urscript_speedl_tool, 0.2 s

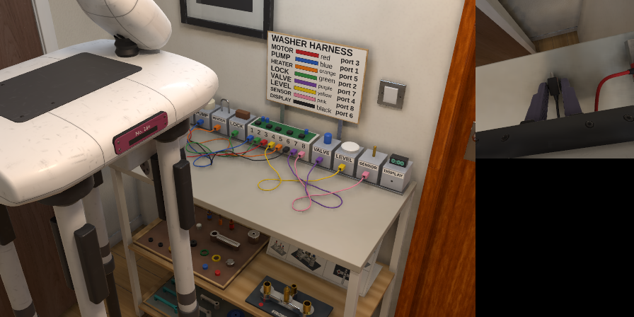R -295 948 1755, -39 88 26, 56 0 83, 21. Base. Camera 965, -1 52 85, 100 1 0

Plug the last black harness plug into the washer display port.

speedl(in_tool([0.000, 0.000, 0.000, 0.00, 0.00, 0.00]), a=5)
rq_move(255)
set_base([0.000, 0.000, 0.00])
